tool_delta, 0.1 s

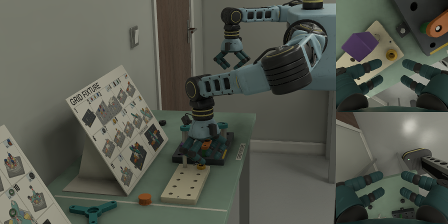R 240 446 1932, 0 100 0, 87 0 -49, 30, tips 19 -23 109, 19 23 109, -19 23 109, -19 -22 109. L 81 557 1268, 3 100 -4, 81 0 59, 34, tips 19 25 109, 19 -25 109, -19 -25 109, -19 25 109. Base. Camera 596, -1 30 95, 100 5 0

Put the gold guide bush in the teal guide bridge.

R500500500t500500500i500500500m500499499r500500500 L501500518500500499499t500499500i500500501m500500501r500500501 B500500500
